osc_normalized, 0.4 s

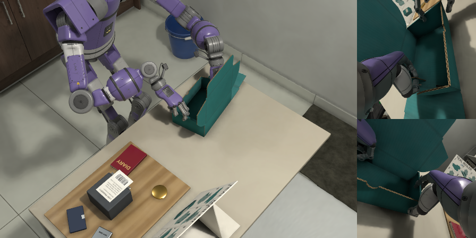R 508 -114 863, 22 -3 -97, 97 -13 22, 62, tips 15 9 124, 26 85 125, 6 86 125, -10 40 66. L 568 96 833, 12 14 -98, -59 80 4, 0, tips 13 -34 108, 20 -47 106, 7 -46 61, -10 -44 55. Base. Camera 1220 -1008 2246, -39 49 -78, 80 60 -3

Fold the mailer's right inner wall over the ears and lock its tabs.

[-0.001, 0.041, 0.037, -0.017, -0.149, 0.017, -0.31, 0.000, 0.000, 0.000, -0.014, 0.003, 0.000, 0.000, 0.000, 0.000, 0.000, 0.000, 0.000, -0.003, 0.000, -0.027, 0.000, 0.000, 0.000, 1.00, 0.000, 0.000, 0.000, 0.000, 0.000, 0.000, 0.000, 0.000, 0.000, 0.000, 0.000, 0.000, 0.000, 0.000, 0.000]
